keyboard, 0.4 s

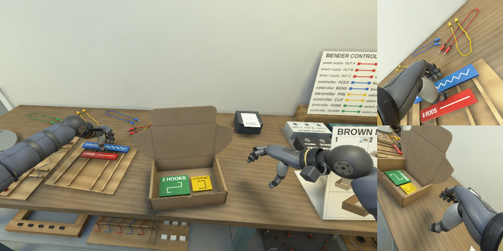R 232 449 346, -28 96 8, -46 -21 87, 80, tips 15 -1 124, 21 94 126, 4 94 125, -12 94 121, -28 94 107. L -366 547 562, 0 100 0, -6 0 -100, 46, tips 15 -16 124, 21 -78 125, 4 -78 125, -13 -79 122, -28 -81 109. Base. Camera 1456, 0 61 79, 100 0 0

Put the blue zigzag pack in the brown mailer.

L> s2 x21 thumb 0 -12 0 index 0 12 0 middle 0 12 0 ring 0 12 0 little 0 11 0
